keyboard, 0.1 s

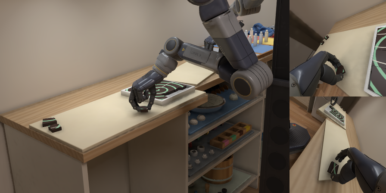R 335 487 1909, -2 100 0, -83 -1 -56, 48, tips 15 16 125, 23 78 126, 6 78 125, -10 40 66, -21 39 59. L -22 496 1281, -3 100 0, 99 3 13, 22, tips 15 -27 124, 23 -64 126, 7 -64 126, -10 -41 58, -21 -40 52. Base. Camera 532, -1 34 94, 100 4 0

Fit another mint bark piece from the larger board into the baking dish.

L> d3 r11 w4 e1 x15
